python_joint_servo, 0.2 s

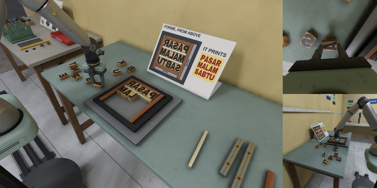R joints 2 30 -4 116 4 34 -37, 495 -45 30, 0 0 -100, 46 -89 0, 49. Torso joints 486. Base. Camera 113 -730 587, 55 51 -66, 67 -74 -1
arm.servo_j([0.043, 0.518, -0.069, 2.020, 0.065, 0.601, -0.639])
arm.gripper.move(0.049)
torso.move(0.486)
base.move(0.000, 0.000, 0.000)

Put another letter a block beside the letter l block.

arm.servo_j([0.041, 0.507, -0.070, 2.018, 0.064, 0.614, -0.637])
arm.gripper.move(0.038)
